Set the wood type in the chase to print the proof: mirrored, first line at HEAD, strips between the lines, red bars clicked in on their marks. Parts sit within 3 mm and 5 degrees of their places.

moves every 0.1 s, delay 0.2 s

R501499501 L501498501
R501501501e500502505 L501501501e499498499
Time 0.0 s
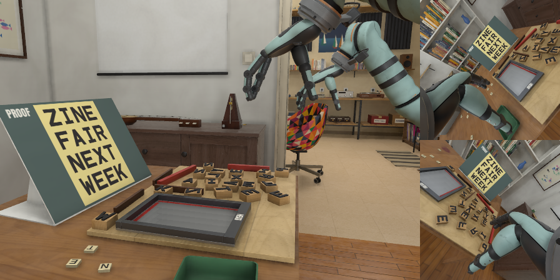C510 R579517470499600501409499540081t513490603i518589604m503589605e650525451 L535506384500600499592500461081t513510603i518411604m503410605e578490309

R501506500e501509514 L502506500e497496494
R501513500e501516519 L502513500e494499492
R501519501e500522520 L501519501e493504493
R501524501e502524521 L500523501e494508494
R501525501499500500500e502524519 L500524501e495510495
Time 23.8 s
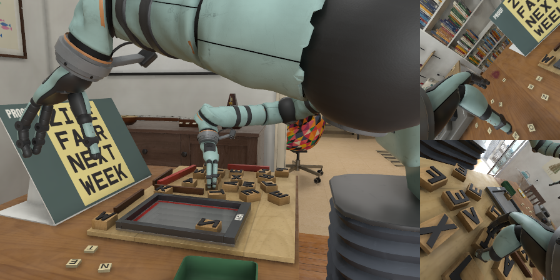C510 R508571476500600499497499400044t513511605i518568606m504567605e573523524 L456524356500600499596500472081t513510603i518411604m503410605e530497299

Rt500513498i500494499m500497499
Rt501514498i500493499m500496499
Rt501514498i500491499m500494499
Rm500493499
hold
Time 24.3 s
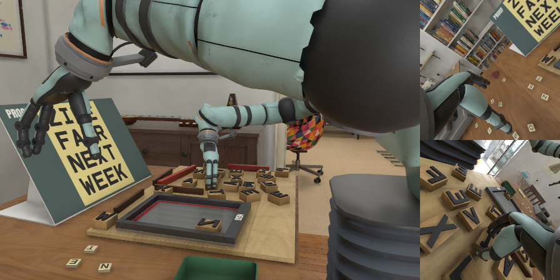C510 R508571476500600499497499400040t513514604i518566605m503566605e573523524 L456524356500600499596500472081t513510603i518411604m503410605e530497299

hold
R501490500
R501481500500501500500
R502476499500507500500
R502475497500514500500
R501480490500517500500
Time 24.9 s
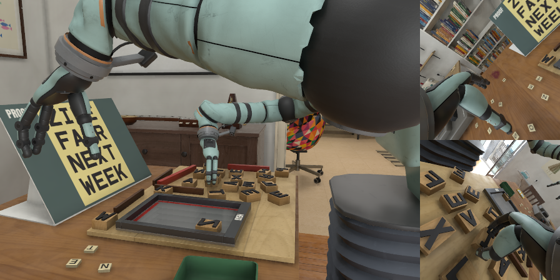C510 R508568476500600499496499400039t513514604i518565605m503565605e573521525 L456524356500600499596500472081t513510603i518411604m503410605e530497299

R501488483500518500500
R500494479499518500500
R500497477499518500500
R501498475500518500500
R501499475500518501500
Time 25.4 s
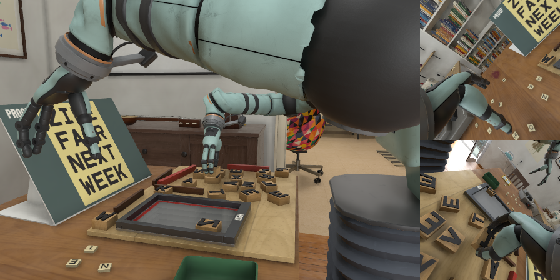C510 R508559469500600499465499406039t513514604i518565605m503565605e576518528 L456524356500600499596500472081t513510603i518411604m503410605e530497299

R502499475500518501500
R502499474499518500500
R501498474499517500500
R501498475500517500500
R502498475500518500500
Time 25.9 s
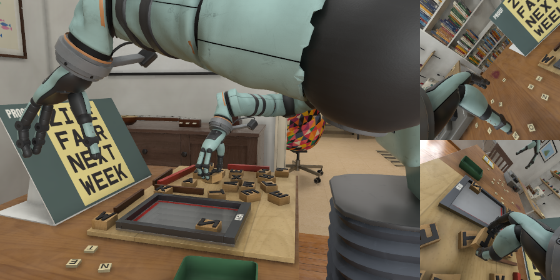C510 R507560455499600499435499424039t513514604i518565605m503565605e572518525 L456524356500600499596500472081t513510603i518411604m503410605e530497299

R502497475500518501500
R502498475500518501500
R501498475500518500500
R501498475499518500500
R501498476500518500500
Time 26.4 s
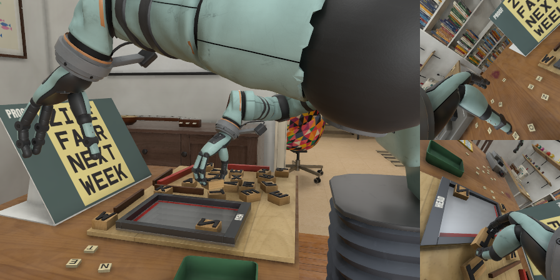C510 R507559440499600500413499450039t513514604i518565605m503565605e564521517 L456524356500600499596500472081t513510603i518411604m503410605e530497299

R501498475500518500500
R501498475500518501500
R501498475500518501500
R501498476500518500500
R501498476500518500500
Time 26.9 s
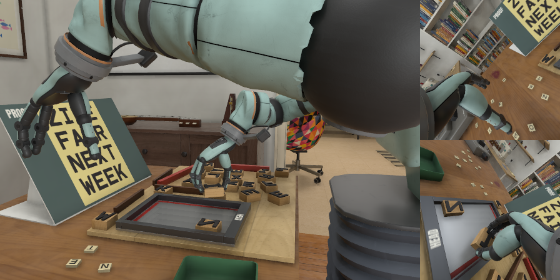C510 R507559426499600500401499483039t513514604i518565605m503565605e554524502 L456524356500600499596500472081t513510603i518411604m503410605e530497299

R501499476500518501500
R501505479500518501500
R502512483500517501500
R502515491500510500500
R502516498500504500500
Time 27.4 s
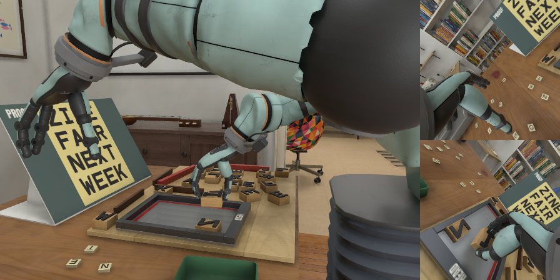C510 R506560413499600501402499518039t513514604i518565605m503565605e548525482 L456524356500600499596500472081t513510603i518411604m503410605e530497299

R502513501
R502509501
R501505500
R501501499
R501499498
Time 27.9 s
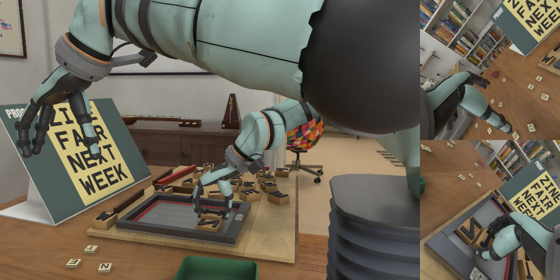C510 R506569410499600501404498528039t513514604i518565605m503565605e549529477 L456524356500600499596500472081t513510603i518411604m503410605e530497299

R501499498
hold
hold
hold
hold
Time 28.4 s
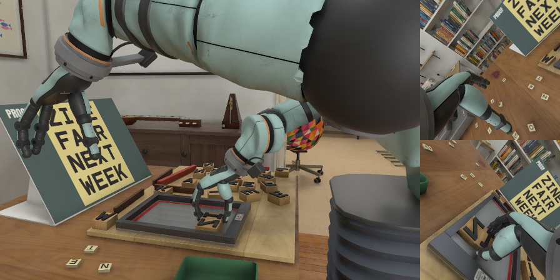C510 R506570409499600501404498528039t513514604i518565605m503565605e549530476 L456524356500600499596500472081t513510603i518411604m503410605e530497299

hold
Rt500507499i500496499m500497499
Rt501500500i500499500m500499500
Rt500499500i500501500m500501500
Rt500499500i500502500m500502500
Rt500498500i500503500m500503500
Rt500498500i500503500m500503500
Rt500496500i500504500m500504500
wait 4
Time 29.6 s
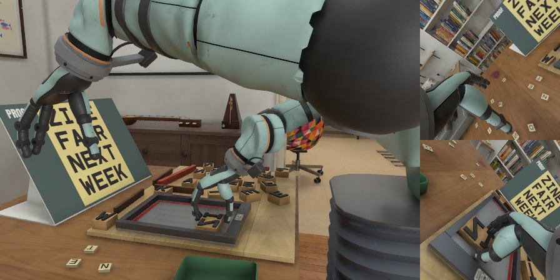C510 R506570409499600501404498528050t513508605i518571605m503571605e549530476 L456524356500600499596500472081t513510603i518411604m503410605e530497299

hold
R501490501e496493502
R501480502499498500500
R501475508500492500500
R501476516500486500500
R499485525500483500500
R497494532500482500500
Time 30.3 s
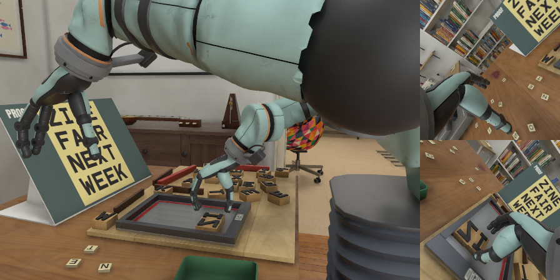C510 R506563411499600501402499522051t513507604i518571605m503571605e547526479 L456524356500600499596500472081t513510603i518411604m503410605e530497299

R497498536500482500500
R498498537500482500500
R498497537500482500500
R498497536500482500500
R498498536500482500500
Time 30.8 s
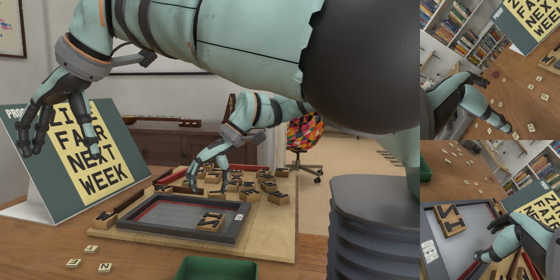C510 R505559428498600500401498488051t513507604i518571605m503571605e554523502 L456524356500600499596500472081t513510603i518411604m503410605e530497299

R498499536500482500500
R497500537500482499500
R496500537500482499500
R497499536500482500500
R497497535500482500500
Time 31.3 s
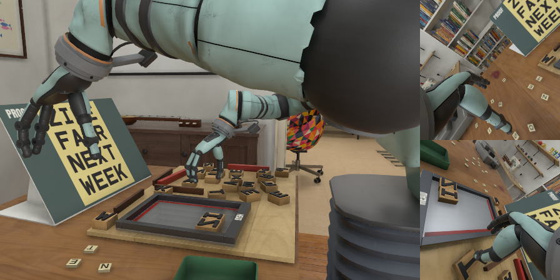C510 R503559448499600500411499454051t513507604i518571605m503571605e566519520 L456524356500600499596500472081t513510603i518411604m503410605e530497299

R497497535500482500500
R497498535500482500500
R498499535500482500500
R498499534500482500500
R498499535500482500500
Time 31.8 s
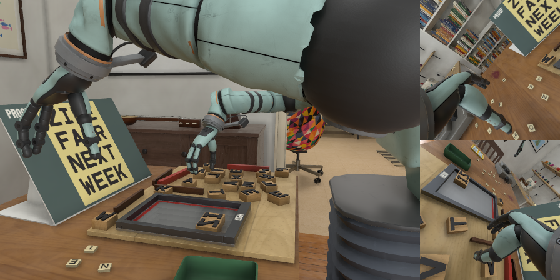C510 R501559468499600499432498427051t513507604i518571605m503571605e575514529 L456524356500600499596500472081t513510603i518411604m503410605e530497299

R498499536501482500500
R497500536501482500500
R496501535500482500500
R496500533500482500500
R497500530501484500500
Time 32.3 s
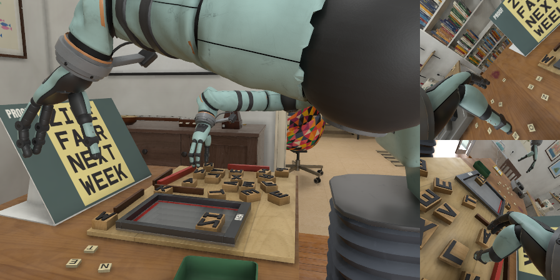C510 R500559488500600498461498408051t513507604i518571605m503571605e576514529 L456524357500600499596500472081t513510603i518411604m503410605e530497299

R499505523501489500500
R500509516501493500500
R500512509
R501512503
R502506500
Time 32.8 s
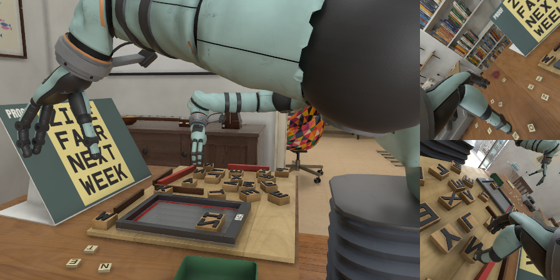C510 R498562503500600497486497401051t513507604i518571605m503571605e570514525 L456524357500600499596500472081t513510603i518411604m503410605e530497299

hold
hold
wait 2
R501499499
hold
hold
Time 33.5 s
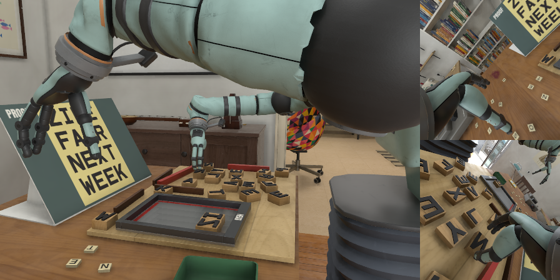C510 R498565504500600498486498401051t513507604i518571605m503571605e570516524 L456524356500600499596500472081t513510603i518411604m503410605e530497299

hold
R502503501
R502508501
R502509501
R502508501
